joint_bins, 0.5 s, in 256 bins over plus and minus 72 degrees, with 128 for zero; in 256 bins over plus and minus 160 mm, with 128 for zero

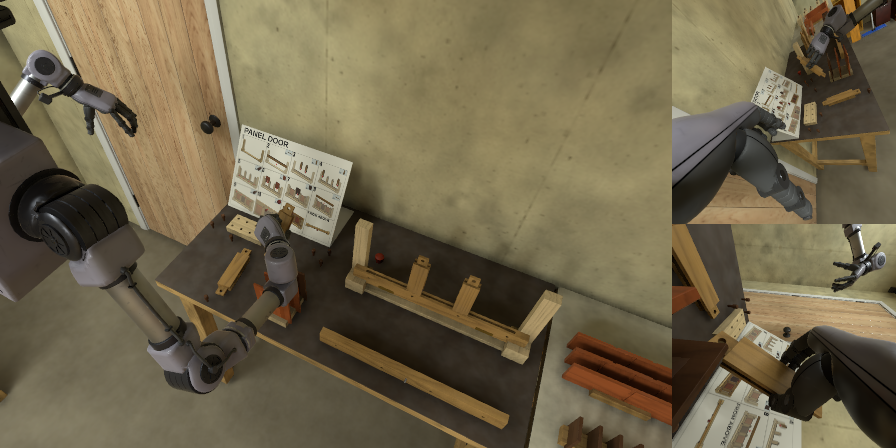R joints -12 29 90 -75 40 30, 481 -274 195, 86 5 -51, 5 98 17, 37, tips 14 21 124, 23 73 125, 5 73 125, -12 43 56, -28 40 51. L joints 22 41 107 -107 96 143, 440 260 374, 0 1 -100, -50 87 1, 96, tips 15 12 123, 26 -105 124, 5 -106 125, -16 -106 122, -40 -102 103. Torso joints 730. Base. Camera -191 -777 1141, 60 29 -74, 46 -89 2

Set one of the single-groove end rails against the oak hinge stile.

128 128 128 131 127 125 59 128 128 128 128 128 128 128 128 128 128 128 128 128 128 128 128 128 128 128 128 128 255 128 128 128 128 128 128 128 128 128 128 128 128 128 128 128 128 128 128 128
